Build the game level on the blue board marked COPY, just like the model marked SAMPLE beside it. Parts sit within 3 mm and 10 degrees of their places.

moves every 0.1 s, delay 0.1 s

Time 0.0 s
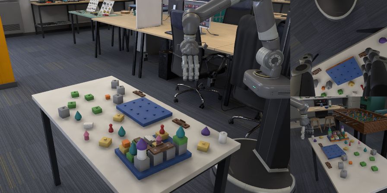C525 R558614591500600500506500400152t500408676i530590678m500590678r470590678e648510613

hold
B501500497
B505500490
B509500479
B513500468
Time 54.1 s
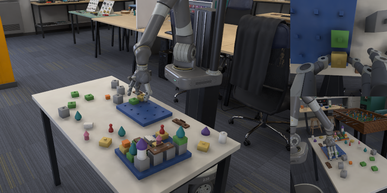C525 R496657599500600499439501579038t500469675i530595676m500530677r470594676e545508630

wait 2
R500501500
R500502500
R500500500
hold
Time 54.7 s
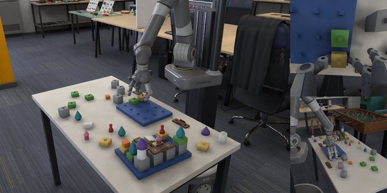C525 R496657599500600499439501579038t500469675i530595676m500530677r470594676e545508630

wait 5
R500501500
R500502500
R500503500
R500504500
hold
hold
R500503500
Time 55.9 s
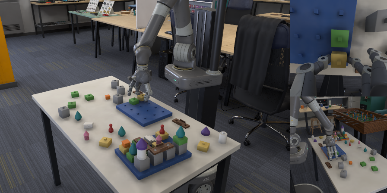C525 R496657599500600499439501579038t500469675i530595676m500530677r470594676e545508630

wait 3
R500504500
hold
hold
R500503500
hold
hold
R500500500t500507499m500488497
Rt500501500m500499500
Rt500499500m500501500
Rt500497500m500502500
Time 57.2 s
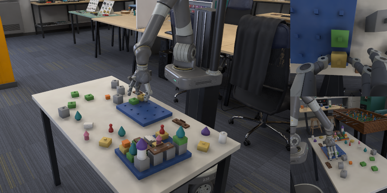C525 R496657599500600499439501579039t500468676i530595676m500531678r470594676e545508630

Rt500496500m500503500
Rt500492500i500507497m500507500r500507497
Rt500491500i500517491m500509500r500516491
Rt500492500i500521487m500509501r500517491
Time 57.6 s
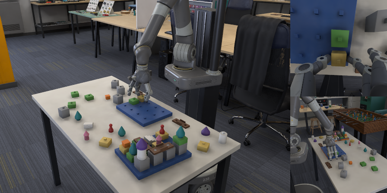C525 R496657599500600499439501579047t500464676i530597676m500534677r470596676e545508630

Rt500497500i500516488m500507501r500516490
Ri500510492m500501500r500514490
Ri500508493m500498500r500511491
R500495500i500508493m500497500r500508494
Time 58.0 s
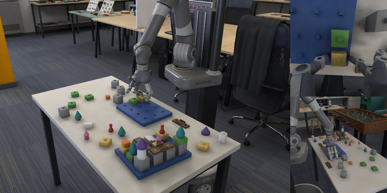C525 R496657599500600499439501579061t500458676i530615665m500542678r470616664e545508630

R500489500i500509492
R500484500i500509492
R499481500i500505496
R498477499501499500500i500504496
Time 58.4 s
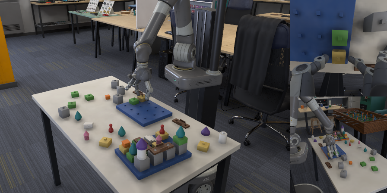C525 R496652599500600499439501579058t500458676i530622660m500540678r470624657e548507634

R496475496501496500500i500502498
R490476489500488500500i500501499
R484481484500480499500
R481490482501473499500
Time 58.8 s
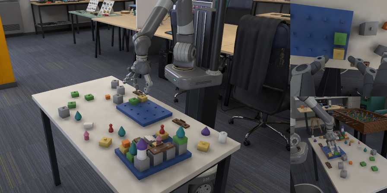C525 R494642597499600499432500574058t500458676i530625657m500540678r470624657e552505640

R481497482500469500500
R482500483500468500500
R484500484500468500500
R484500484500468500500
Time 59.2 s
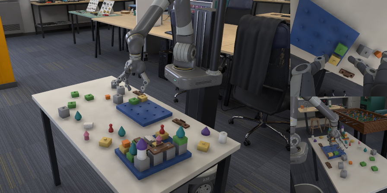C525 R486639589500600499407501536058t500458676i530625657m500540678r470624657e547507633

R484500484499468500500
R483501485499469500500
R483501485500468501500
R484500484500468501500
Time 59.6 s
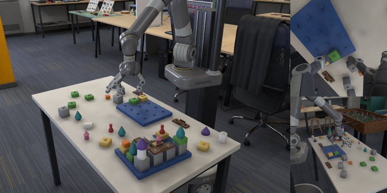C525 R478639582501600499401501488058t500458676i530625657m500540678r470624657e541509627

R484499484499468500500
R484499484499468500500
R484500484500468500500
R484500484500468500500
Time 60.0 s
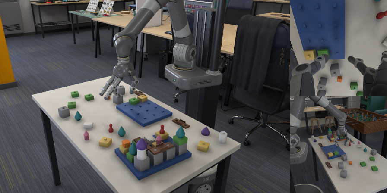C525 R471639575501600500419501441058t500458676i530625657m500540678r470624657e535512622

R484500485500469500500
R484500485499469501500
R484500484499468501500
R484500484500468500500
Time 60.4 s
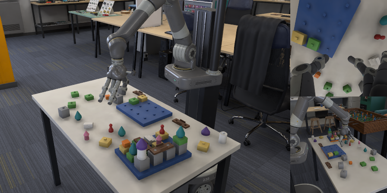C525 R464639567501600500456501410058t500458676i530625657m500540678r470624657e528516619

R485500484500468500500
R485500483499468500500
R485500483499468501500e487510492
R484500484500469501500
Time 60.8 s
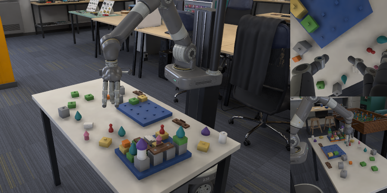C525 R457639560501600500505500400058t500458676i530625657m500540678r470624657e520520616

R484499485500469500500
R483499485500468500500
R483500485500468500500
R484501484499468500500
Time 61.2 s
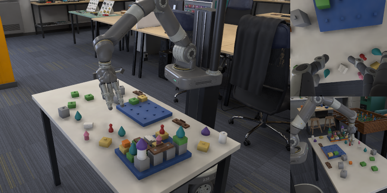C525 R449639553501600501552500415058t500458676i530625657m500540678r470624657e514525613

R484501484499468501500
R483500484500468501500
R484500483500468500500
R483500483499469500500
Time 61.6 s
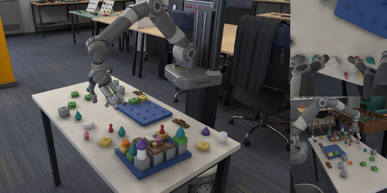C525 R442639545500600501587500451058t500458676i530625657m500540678r470624657e506532611

R482500483499469500500
R481502480500471501500
R479506479500476501500
R483513483499484500500
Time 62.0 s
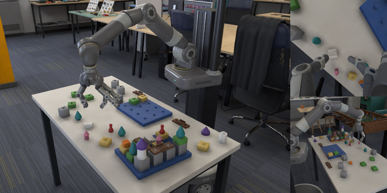C525 R434639537500600501600500496058t500458676i530625657m500540678r470624657e498542607

R488518489499492500500
R493519494
R496518497
R499514499
